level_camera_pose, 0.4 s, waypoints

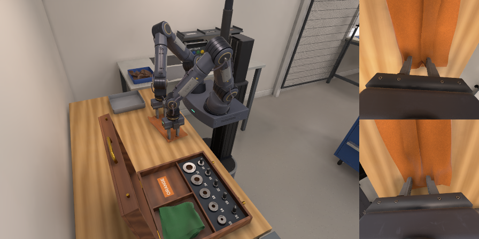R -98 757 1050, -1 100 0, -91 -1 -41, 37. L -19 757 867, 1 100 0, 91 -1 41, 37. Base. Camera 772, 1 60 80, 100 -2 0
R475689513499600500409499459037 L495689467501600500591499541037 B500500500

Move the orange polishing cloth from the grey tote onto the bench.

R476690513500600500409500459037 L496690467501600500591499542045
